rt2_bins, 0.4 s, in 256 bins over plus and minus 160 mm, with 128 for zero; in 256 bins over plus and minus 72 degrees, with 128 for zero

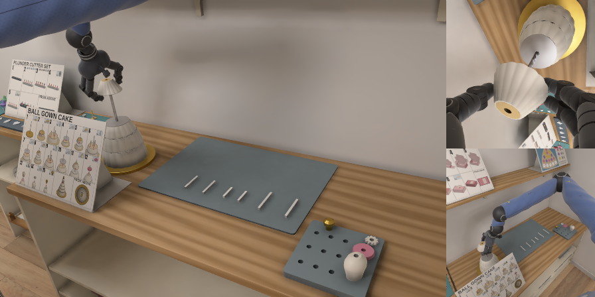R 787 9 310, 46 29 -84, -86 38 -33, 71, tips 0 -50 177, 15 40 178, -15 48 178. Base. Camera -150 -1113 788, 72 49 -49, 52 -85 -10

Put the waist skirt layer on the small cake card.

0 128 128 119 128 128 128 160 128 128 128 128 128 128 128 128 128 128 128 128
